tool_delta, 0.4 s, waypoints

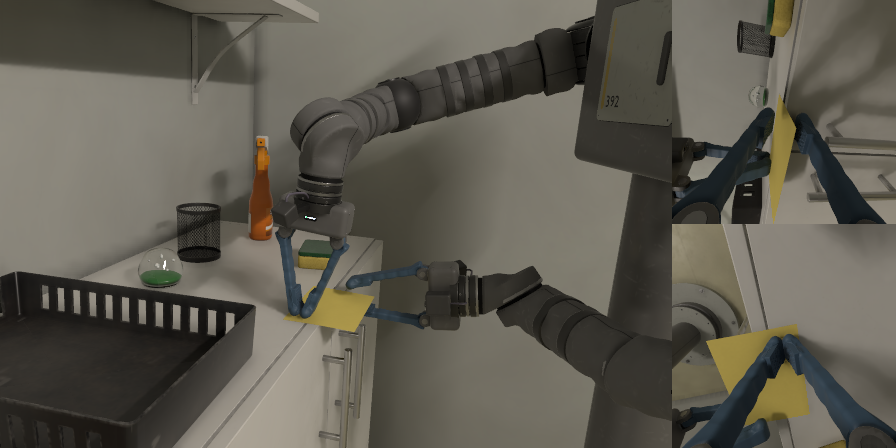R -34 299 735, -10 99 2, -96 -10 26, 0. L 50 310 824, -95 14 26, 13 99 -4, 24. Camera 1113, 1 23 97, 100 -5 0

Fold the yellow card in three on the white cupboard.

R499501504500500500500 L500500501500499500476
